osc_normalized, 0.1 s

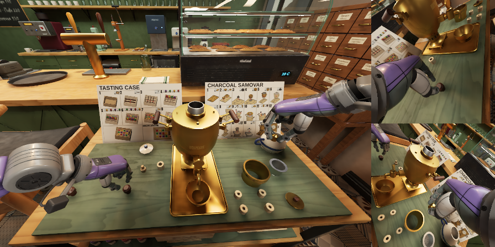R 412 -299 243, 0 0 -100, 87 49 0, 6, tips 15 37 123, 25 59 125, 6 58 124, -10 42 56. L 431 166 75, 0 0 -100, -64 77 0, 8, tips 15 -31 124, 16 -63 126, 7 -44 74, -10 -41 66. Base. Head -8 37. Camera 195 -12 481, 79 -11 -60, -14 -99 0

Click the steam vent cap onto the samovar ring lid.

[0.041, 0.136, 0.050, -0.003, 0.001, 0.092, 1.00, 0.000, 0.000, 0.000, 0.000, 0.000, 0.000, 0.000, 0.000, 0.000, 0.000, 0.000, 0.000, 0.000, 0.000, 0.000, 0.000, 0.000, 0.000, 0.84, 0.000, 0.000, 0.000, 0.000, 0.000, 0.000, 0.000, 0.000, 0.000, 0.000, 0.000, 0.000, 0.000, 0.000, 0.000, 0.000, 0.000]
